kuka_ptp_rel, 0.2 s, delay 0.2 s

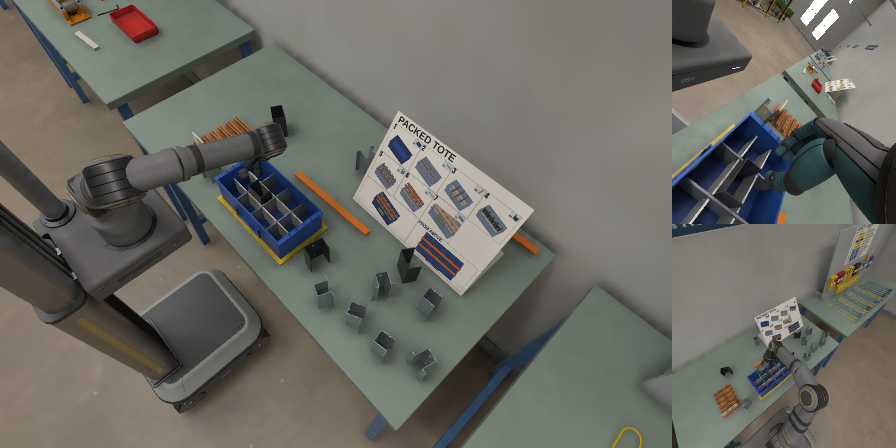R joints 89 44 74 99 -6 77 -102, 390 -128 178, 1 0 -100, 5 100 0, 22, tips 13 21 104, 17 55 105, 3 56 105. Torso joints 585. Base. Camera 78 -789 1031, 36 38 -85, 74 -68 0

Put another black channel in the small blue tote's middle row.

PTP_REL {A1 -0.76, A2 -1.33, A3 -0.25, A4 1.21, A5 1.99, A6 -5.18, A7 4.67}
GRIP(13.1)
SET_thumb({thumb_x 0.2, thumb_y -4.1, thumb_z 1.0})
SET_index({index_x 0.0, index_y 2.7, index_z 1.0})
SET_middle({middle_x 0.0, middle_y -0.3, middle_z 0.7})
